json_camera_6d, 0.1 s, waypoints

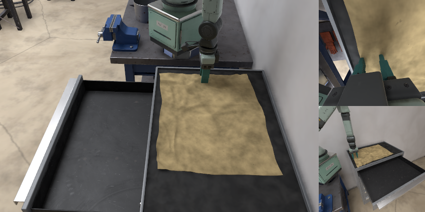R 184 -122 1194, 0 73 68, -1 68 -73, 40. Camera 850, 0 -73 -68
{"arm": {"position": [0.184, -0.122, 1.194], "rotation": [1.000, 0.009, -0.011, -0.014, 0.684, -0.729], "gripper": 0.040}}

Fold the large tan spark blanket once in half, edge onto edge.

{"arm": {"position": [0.184, -0.121, 1.195], "rotation": [1.000, 0.009, -0.012, -0.015, 0.683, -0.730], "gripper": 0.030}}
